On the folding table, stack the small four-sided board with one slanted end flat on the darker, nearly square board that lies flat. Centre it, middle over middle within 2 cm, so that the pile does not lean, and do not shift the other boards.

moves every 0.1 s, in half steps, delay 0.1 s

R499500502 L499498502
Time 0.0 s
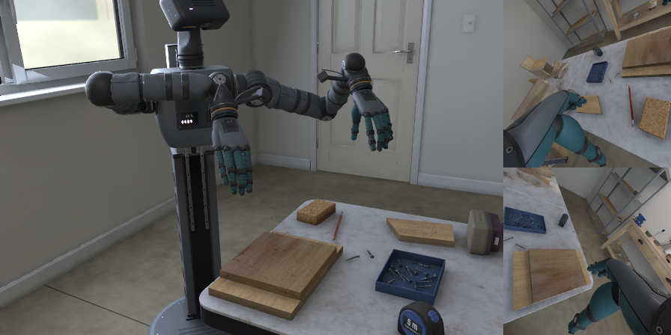C518 R492582485500600500526500403096t515488623i521606624m504606625r487607622l472604602e417532502 L575578543499600499474501597096t515512623i521394624m504394625r487393622l472396602e560570618

Lt500501499i500498499
Lt500508497i500491496m500495498r500498499
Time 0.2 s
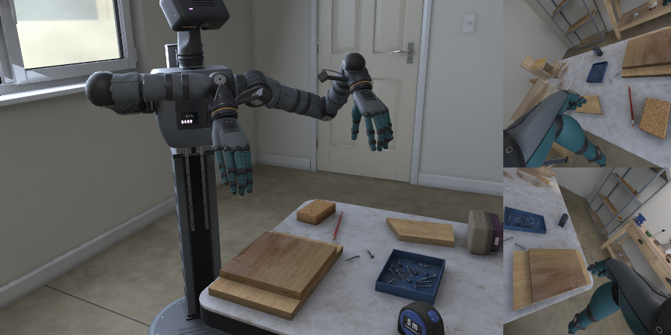C518 R492582485500600500526500403096t515488623i521606624m504606625r487607622l472604602e417532502 L575578543499600499474501597096t515512623i521394624m504394625r487393622l472396602e560569618

R496498502 L496498502t499515492i500484491m500490494r500492495l499495497
Lt501521487i500478485m500481487r500485490l499489492
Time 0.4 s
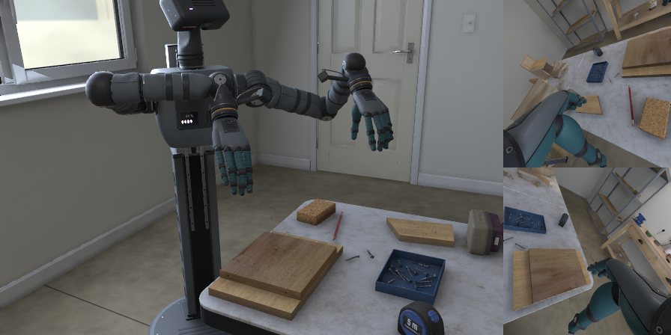C518 R492582485500600500526500403096t515488623i521606624m504606625r487607622l472604602e417532502 L575578543499600499474500597096t515516622i521392623m504391624r487392621l472396602e560569618

Lt502518486m500481486r500482488l498482484
Lt499510491i500489489r500488491l499486487
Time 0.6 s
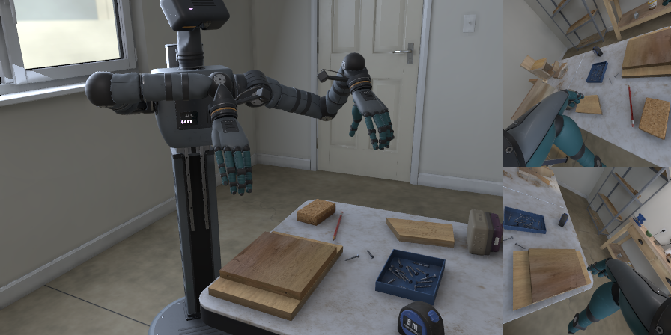C518 R492582485500600500526500403096t515488623i521606624m504606625r487607622l472604602e417532502 L575578543499600499474500597096t515528614i521378616m504380617r487383615l471389597e560569618

Lt499505495m500493494r500492494
Lt499501497r500494495l499496495
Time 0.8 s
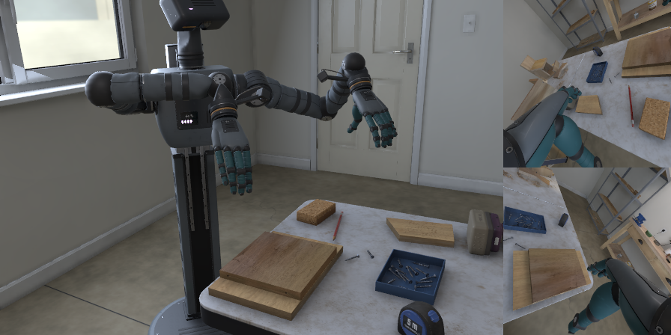C518 R492582485500600500526500403096t515488623i521606624m504606625r487607622l472604602e417532502 L575578543499600499474501597096t515536608i521372609m504371610r487374609l470379588e560569618

Lt500499500i500501501m500501501r500498498l500499499
R484498500 L498512499500504500500t500498501m500501501
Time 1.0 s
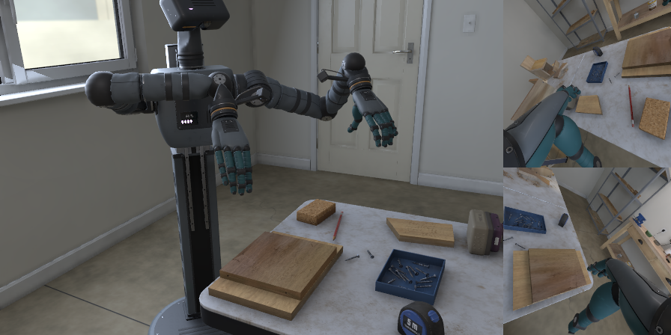C518 R492582485500600500526500403096t515488623i521606624m504606625r487607622l472604602e417532502 L575578543499600499474501597096t515536607i521370607m504370608r487371606l470377586e560569618

R461496496 L501532496500512497500t500494504i500504502m500502501r500504503l501502502
R434494493 L506554490500518497500t500496505i500505504m500505504r500504504
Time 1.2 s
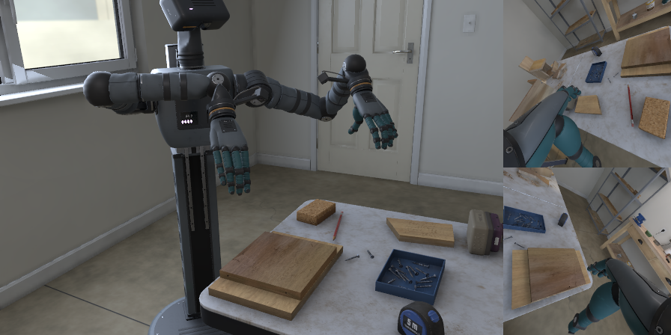C518 R489582484500600500526500403096t515488623i521606624m504606625r487607622l472604602e416532502 L575580543499600499477501597096t515535607i521372609m504371610r487371606l470377586e559570618

R416494493 L510574482500522497500t500498502i500502501m500501500r500505505l501504504
R406494492 L518580470500524497500t500495503i500504502m500502501r500504503
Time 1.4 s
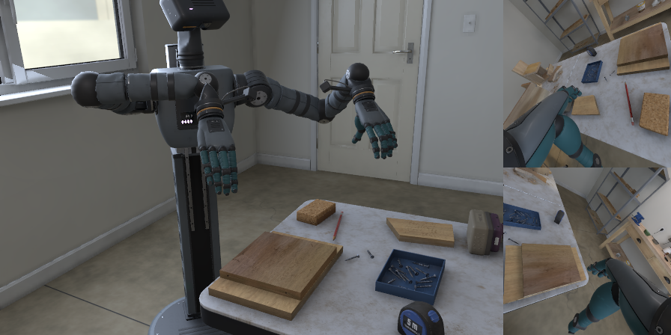C518 R481581483500600500526499403096t515488623i521606624m504606625r487607622l472604602e409532502 L576587541500600500484501599096t515531611i521375611m504374611r487374609l471379589e558572619

R400494493 L528576456498524496500t500501500i500502502m500502502l500500501
R425496495 L526554461497518497500t500498502i500503503m500504504r500502501l500501501
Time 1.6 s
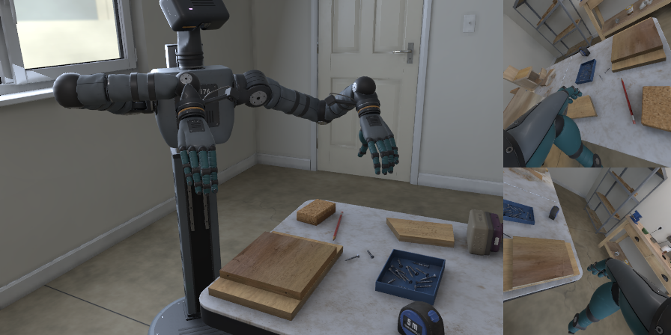C518 R474580482500600499526499403096t515488623i521606624m504606625r487607622l472604602e399532503 L578594538501600500491500600096t515531611i521376611m504374611r487376611l471381590e558573619

R466498500 L513522485t500499502e503510481
L503502500498502499500t500497502i500501500m500501500e493532481
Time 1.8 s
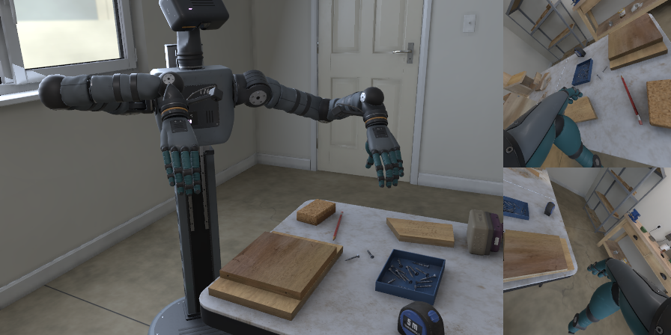C518 R464580482501600500526499403096t515488623i521606624m504606625r487607622l472604602e390533505 L582601533502600499500501600096t515530613i521378613m504376614r487378611l471382592e560571617

Lt500489506i500506503m500504501e491536479
Lt500499500i500501501m500501501e490534478
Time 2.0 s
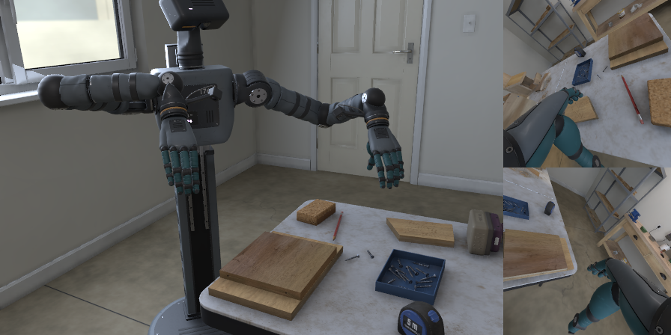C518 R464580482500600500526500403096t515488623i521606624m504606625r487607622l472604602e389533505 L582601533502600499500501600096t515528614i521379613m504377614r487378612l472384594e559575615

Lt500498501i500501501m500501501e490534475
Lt500492503i500504502m500503502e490534472
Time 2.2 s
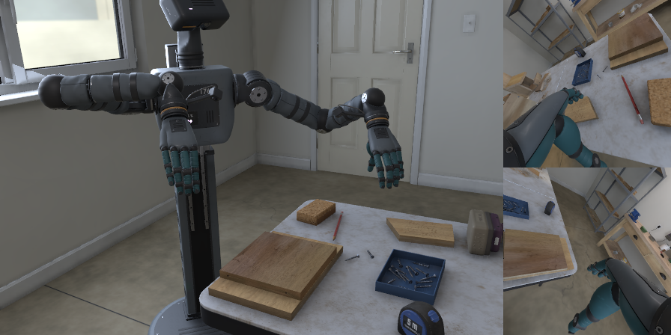C518 R464580482500600500526500403096t515488623i521606624m504606625r487607622l472604602e389533505 L582601533502600499500501600096t515523617i521381615m504379615r487378612l472385594e558579612

R479500500 L507510485500506500500t500501500i500499500m500499500r500501501l500499499e494528461
R443496495 L527532454500516497500t500499501i500500501m500500501
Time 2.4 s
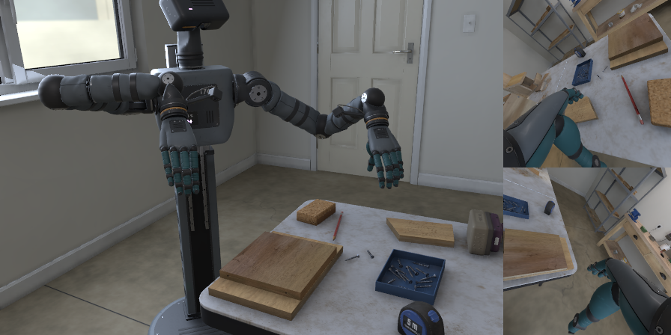C518 R464580482500600500526500403096t515488623i521606624m504606625r487607622l472604602e389533505 L582601533502600498501502600096t515521617i521383616m504380616r487378612l472385594e556583610

R429496494 L538540435500524497500t500506497m500500501
R441496494 L543530432498526496500e525474426
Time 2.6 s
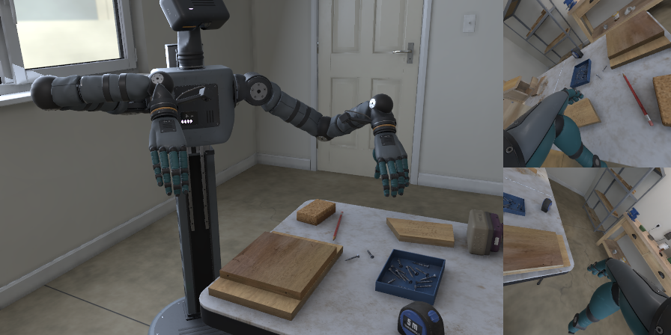C518 R456580481500600500526500403096t515488623i521606624m504606625r487607622l472604602e384534507 L586606526502600499508501600096t515523617i521381616m504379616r488379613l472385594e557583604

R463496497 L546520434498522496500
R482498500 L542512436498520496500
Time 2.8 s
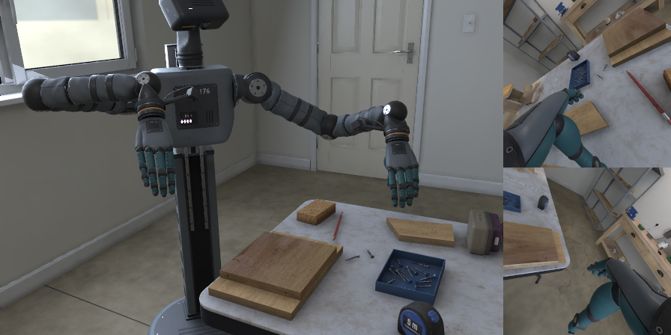C518 R451579480500600500526500403096t515488623i521606624m504606625r487607622l472604602e378535511 L591609519503600499518501598096t515525615i521381616m504380617r488379613l472385594e560580596

L540506439498520496500
L532500448498518496500
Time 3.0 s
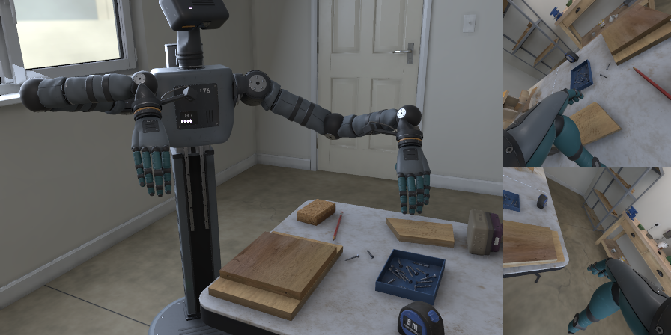C518 R450579480500600500526500403096t515488623i521606624m504606625r487607622l472604602e376535512 L596610512504600498526501597096t515525615i521381616m504380617r488379613l472385594e562577586

L521498460498516496500
L510498479498510496500
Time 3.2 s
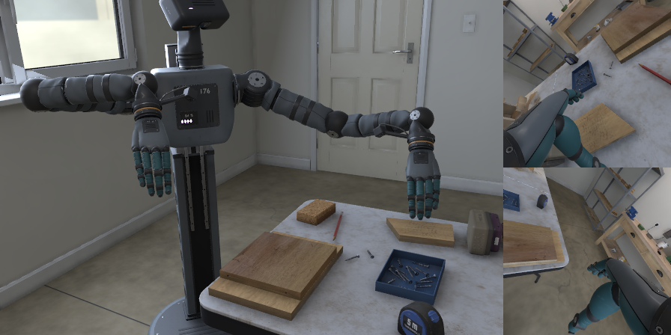C518 R450579480500600500526500403096t515488623i521606624m504606625r487607622l472604602e376535512 L599611507504600498531500595096t515525615i521381616m504380617r488379613l472385594e562573576

hold
L500498503498500499500
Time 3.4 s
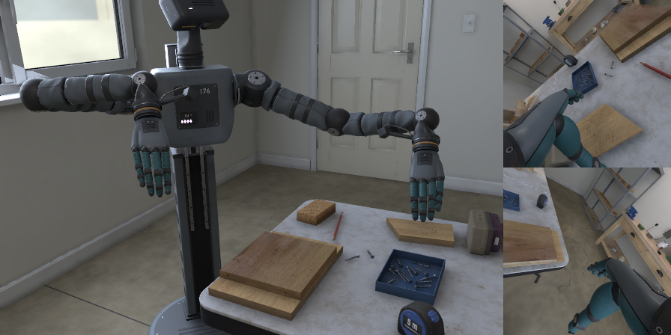C518 R450579480500600500526500403096t515488623i521606624m504606625r487607622l472604602e376535512 L600611504505600498535500594096t515525615i521381616m504380617r488379613l472385594e561571571

hold
R499500502
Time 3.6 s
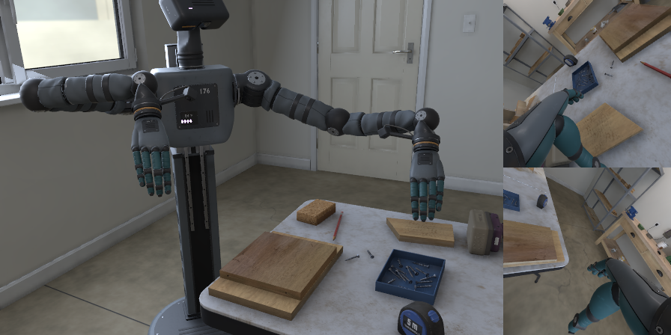C518 R450579480500600500526500403096t515488623i521606624m504606625r487607622l472604602e376535512 L601611504506600497535501594096t515525615i521381616m504380617r488379613l472385594e561570571

hold
hold
L495498503
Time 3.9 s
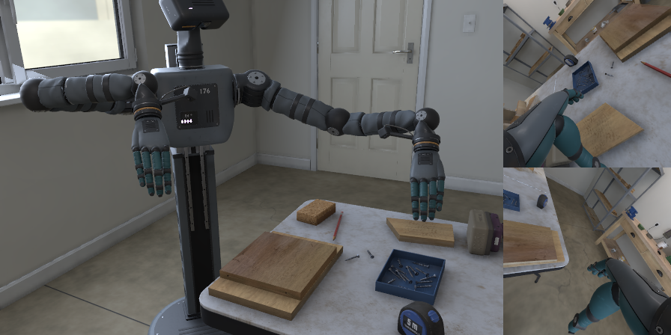C518 R450579480500600500526500403096t515488623i521606624m504606625r487607622l472604602e376535512 L601610504506600497535501594096t515525615i521381616m504380617r488379613l472385594e561570571

R495500503 L492496503
hold
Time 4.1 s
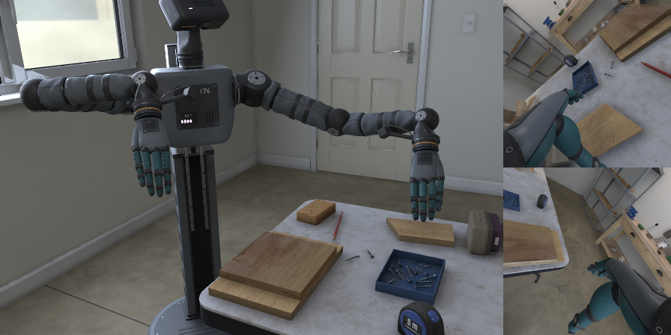C518 R450579480500600500526500403096t515488623i521606624m504606625r487607622l472604602e376535512 L600610504506600497535501594096t515525615i521381616m504380617r488379613l472385594e561571571

hold
hold
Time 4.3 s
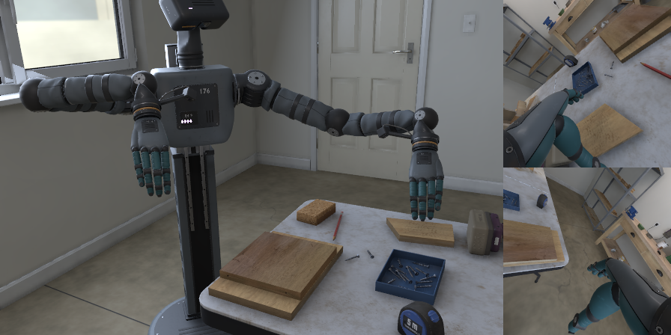C518 R450579480500600500526500403096t515488623i521606624m504606625r487607622l472604602e375535512 L600610504506600497535501594096t515525615i521381616m504380617r488379613l472385594e561571571

L499522502t500499501i500503502m500502502r500502502l500502502
L499546502497502500500t500495503i500506504m500505504r500505503l500504503
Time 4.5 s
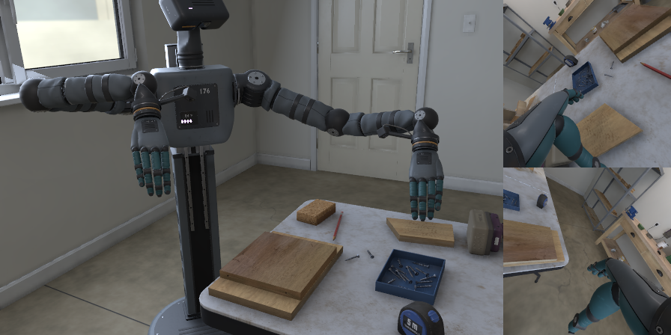C518 R450579480500600500526500403096t515488623i521606624m504606625r487607622l472604602e375535512 L600611504506600497535501594096t515525615i521381616m504380617r488379613l472385594e561571571

L497554503496502502500r500505504
L497550503m500504502r500505503
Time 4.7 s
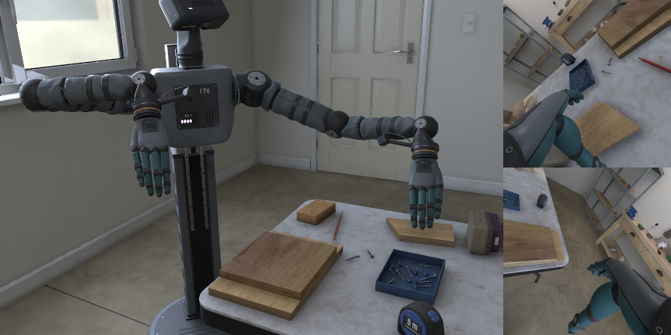C518 R450579480500600500526500403096t515488623i521606624m504606625r487607622l472604602e375535512 L600617504505600496536502593096t515523617i521385619m504383620r488382615l472388596e560572571

L496542505
L496528505i500501500m500502500r500501501
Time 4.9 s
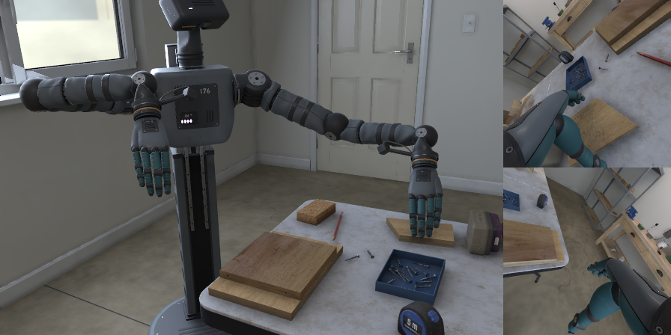C518 R450579480500600500526500403096t515488623i521606624m504606625r487607622l472604602e375535512 L600623504504600495536503593096t515521618i521387620m504385621r488385617l472389597e560574570

L497514503t500497501i500503501m500502501
L499504502t500500501i500499499m500500501
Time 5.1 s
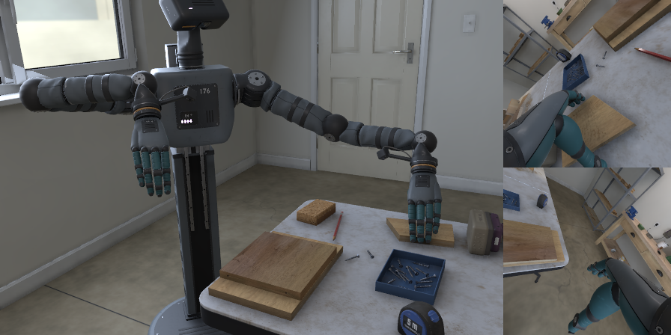C518 R450579480500600500526500403096t515488623i521606624m504606625r487607622l472604602e375535512 L600625505505600495536503593096t515520618i521388620m504386621r488385617l472389597e559575570

Lt500499500i500501500m500501500
Lt500501500i500498500m500499500
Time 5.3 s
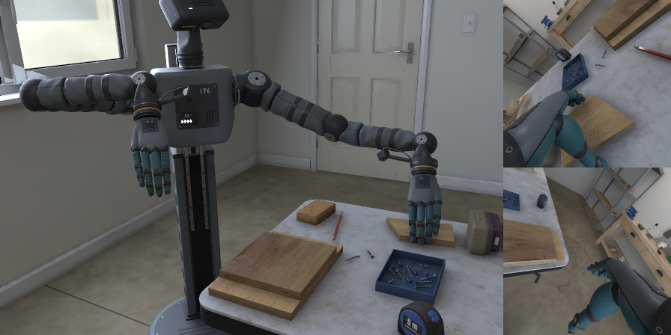C518 R450579480500600500526500403096t515488623i521606624m504606625r487607622l472604602e375535512 L601626505505600495536503593096t515519619i521388620m504387622r488385618l472389597e559574569

Lt500497502i500501501m500503502r500504502l500503503
Lt500492505i500506504m500508504r500510504l500508506
Lt500489505i500512505m500513503r500513504l500510507
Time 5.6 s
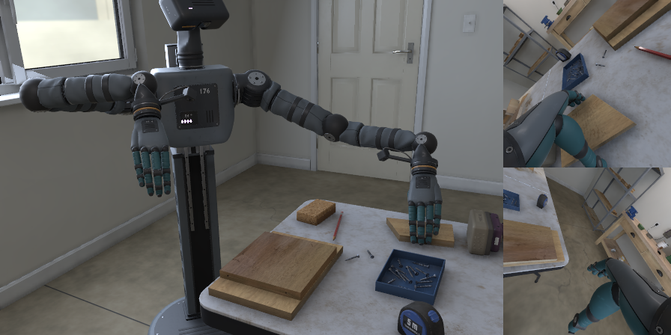C518 R450579480500600500526500403096t515488623i521606624m504606625r487607622l472604602e375535512 L601626504505600495536503593096t515519619i521387620m504387621r488385618l472389597e559574569

Lt500488504i500513504m500512502r500512502l500510506
Lt500488502i500507502m500510501r500510501l500509505
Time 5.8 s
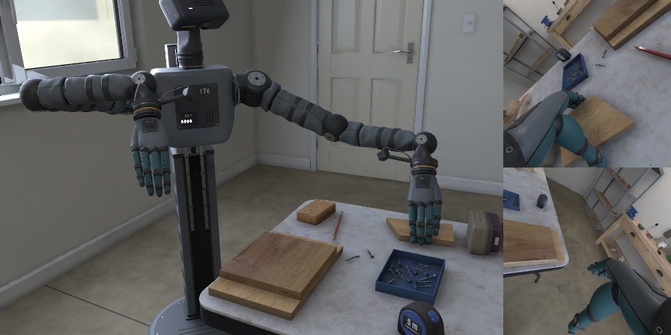C518 R450579480500600500526500403096t515488623i521606624m504606625r487607622l472604602e375535512 L601626504505600495536503593096t515515622i521390622m504392624r488391620l472393601e559574569

Lt500497501i500495499r500505500l500503502
Lt500499500i500504501m500501500r500501500l500503502
